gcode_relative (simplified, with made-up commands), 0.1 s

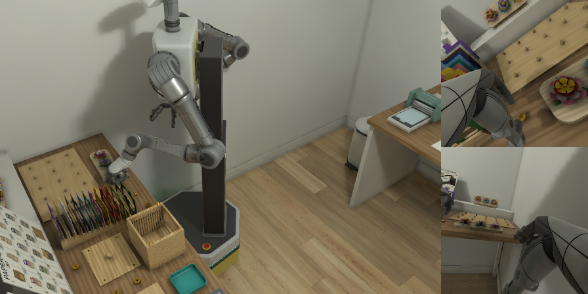R 161 -141 58, 32 54 -78, 87 16 47, 104, tips 9 -10 133, 25 112 135, 6 113 135, -11 113 131. L 302 308 33, 2 -3 -100, -81 -59 0, 19, tips 16 -26 122, 17 -75 124, 7 -47 80, -11 -43 71. Base. Camera -226 1709 1349, 3 -79 -62, -100 -4 0

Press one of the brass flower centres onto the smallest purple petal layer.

T2 G91 G1 X0.0 Y0.3 Z-1.7 A0.1 B0.0 C0.1 S19.0
